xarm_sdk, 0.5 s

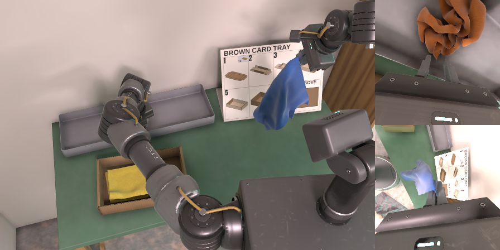R 502 -40 496, 39 25 -88, 89 14 44, 2. L 655 457 47, 16 2 -99, 46 -88 6, 32. Base. Camera -242 295 1203, 61 -2 -79, -6 -100 -2
right.set_servo_cartesian([501.6, -39.5, 495.7, 153.8, -9.7, 103.9])
right.set_gripper_position(16)
left.set_servo_cartesian([655.0, 457.2, 46.9, 176.4, -8.7, 28.2])
left.set_gripper_position(250)
base.move(0.0, 0.0, 0.0)

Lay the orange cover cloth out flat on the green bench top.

right.set_servo_cartesian([501.4, -39.8, 495.7, 153.7, -9.7, 103.9])
right.set_gripper_position(35)
left.set_servo_cartesian([654.4, 457.8, 21.4, 176.4, -8.2, 30.2])
